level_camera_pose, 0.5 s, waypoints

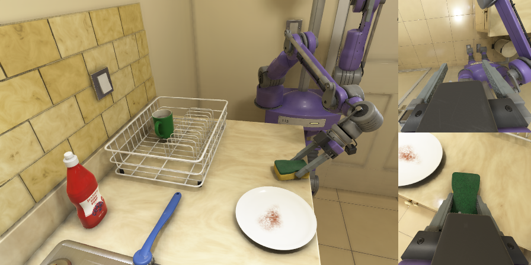R 274 512 593, -71 71 -2, -3 0 100, 49. L 584 124 847, 0 100 0, -96 0 29, 80. Camera 536, -3 52 85, 100 7 0
R569628398429571498497500600049 L646531462500600500404500529080

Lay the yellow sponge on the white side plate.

R567614395430571496494500600047
